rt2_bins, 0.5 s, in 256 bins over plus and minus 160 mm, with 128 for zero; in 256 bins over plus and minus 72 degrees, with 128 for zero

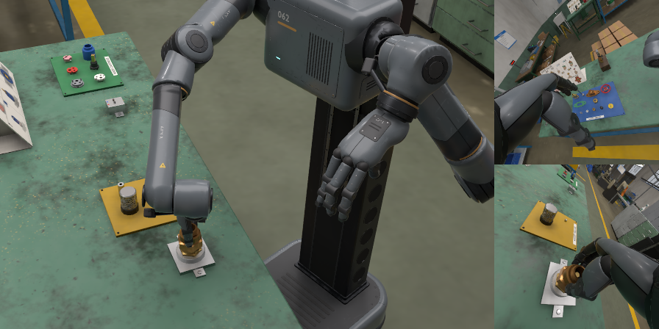R 497 27 78, 0 0 -100, -64 -77 0, 38, tips 16 18 124, 26 71 124, 6 73 125, -14 43 57. L 452 405 430, 0 0 -100, -100 0 0, 96, tips 17 13 122, 29 -106 123, 6 -107 125, -18 -107 121. Base. Camera 1121 858 1106, -54 -56 -63, -73 68 2

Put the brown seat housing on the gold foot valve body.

0 127 129 127 127 129 24 195 128 128 128 128 128 128 128 128 128 128 128 128 128 128 128 128 128 128 0 128 128 128 128 128 128 128 128 128 128 128 128 128 128 128
